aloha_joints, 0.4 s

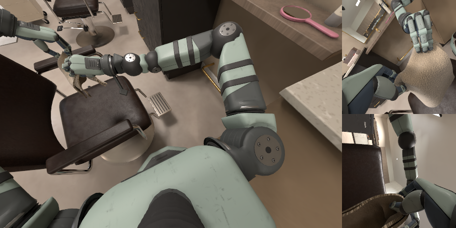R joints 107 24 67 104 -23 6 -107, 503 148 347, 51 72 -47, -19 63 75, 3, tips 12 26 106, 15 42 105, 3 42 106, -11 39 102. L joints 125 19 32 43 -9 -81 -73, 612 170 343, 1 -1 -100, -10 99 -2, 3, tips 13 -35 103, 16 -52 106, 3 -49 105, -10 -44 102. Torso joints 379. Camera 109 -25 633, 39 -19 -90, -43 -90 0
[2.179, 0.327, 0.552, 0.757, -0.151, -1.416, -1.269, 0.03, 0.013, -0.035, 0.103, 0.016, -0.052, 0.106, 0.003, -0.049, 0.105, -0.010, -0.044, 0.102, 1.874, 0.426, 1.162, 1.811, -0.397, 0.103, -1.861, 0.04, 0.012, 0.026, 0.106, 0.015, 0.042, 0.105, 0.003, 0.042, 0.106, -0.011, 0.039, 0.102, 0.379]

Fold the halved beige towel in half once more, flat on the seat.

[2.180, 0.327, 0.551, 0.757, -0.151, -1.416, -1.269, 0.00, 0.015, -0.049, 0.096, 0.016, -0.038, 0.101, 0.004, -0.044, 0.102, -0.010, -0.044, 0.102, 1.877, 0.427, 1.163, 1.811, -0.391, 0.100, -1.853, 0.00, 0.015, 0.051, 0.097, 0.016, 0.030, 0.101, 0.004, 0.036, 0.102, -0.011, 0.038, 0.102, 0.379]
